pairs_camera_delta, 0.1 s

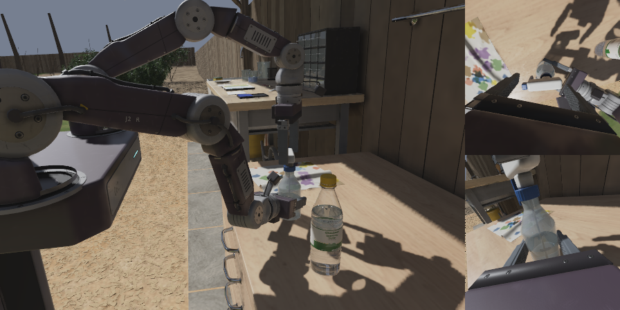R 170 128 940, 54 -1 84, 84 12 -53, 64. L 158 -4 903, 5 96 29, -39 29 -87, 110. Camera 452, -5 -96 -29

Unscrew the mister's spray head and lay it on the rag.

R: position x=+0 y=+0 z=+0 grip=-10 | L: position x=+1 y=-1 z=+1 rotation rx=+1.2 ry=+25.3 rz=+7.7
